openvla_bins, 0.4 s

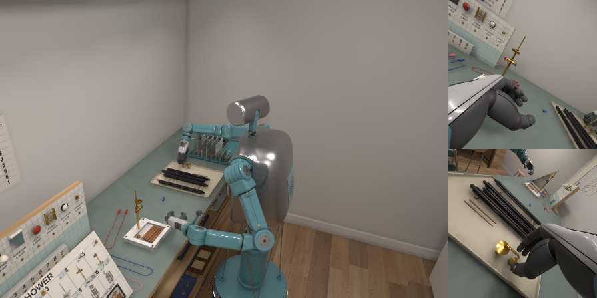R -268 83 2168, -6 89 46, -34 41 -85, 27, tips 15 26 124, 21 67 125, 4 68 125. L -225 314 1584, -6 -21 98, 100 3 7, 31, tips 15 -23 125, 21 -70 125, 4 -70 125. Base. Camera 1125, 6 -89 -46

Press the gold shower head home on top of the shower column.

129 132 129 128 128 128 69 128 129 128 128 127 128 128 128 128 128 128 128 128 128 128 83 128 128 128 128 128 128 128 128 128 128 128 128
